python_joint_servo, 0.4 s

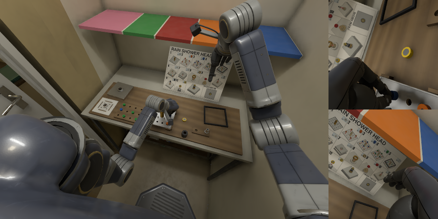R joints -8 76 -36 71 19 -107 40, 592 17 372, 0 0 -100, 100 0 0, 96, tips 15 -12 123, 21 106 124, 4 106 125, -13 107 122, -28 104 102. L joints 17 15 -21 91 13 -66 -35, 536 173 55, 15 21 -97, -82 57 0, 0, tips 15 -41 124, 19 -50 125, 7 -43 71, -10 -40 63, -21 -39 57. Torso joints 655. Camera 103 30 689, 56 24 -80, 39 -92 0
right.servo_j([-0.131, 1.334, -0.623, 1.242, 0.325, -1.860, 0.691])
right.gripper.move(0.096)
right.move_thumb(0.015, -0.012, 0.123)
right.move_index(0.021, 0.106, 0.124)
right.move_middle(0.004, 0.106, 0.125)
right.move_ring(-0.013, 0.107, 0.122)
right.move_little(-0.028, 0.104, 0.102)
left.servo_j([0.293, 0.262, -0.371, 1.596, 0.228, -1.160, -0.617])
left.gripper.move(0.000)
left.move_thumb(0.015, -0.041, 0.124)
left.move_index(0.019, -0.050, 0.125)
left.move_middle(0.007, -0.043, 0.071)
left.move_ring(-0.010, -0.040, 0.063)
left.move_little(-0.021, -0.039, 0.057)
torso.move(0.655)

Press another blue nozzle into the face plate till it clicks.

right.servo_j([-0.132, 1.334, -0.623, 1.240, 0.325, -1.858, 0.690])
left.servo_j([0.293, 0.260, -0.371, 1.584, 0.229, -1.147, -0.621])
left.move_thumb(0.017, -0.058, 0.118)
left.move_index(0.020, -0.032, 0.118)
left.move_middle(0.007, -0.044, 0.065)
left.move_ring(-0.010, -0.040, 0.058)
left.move_little(-0.021, -0.040, 0.053)
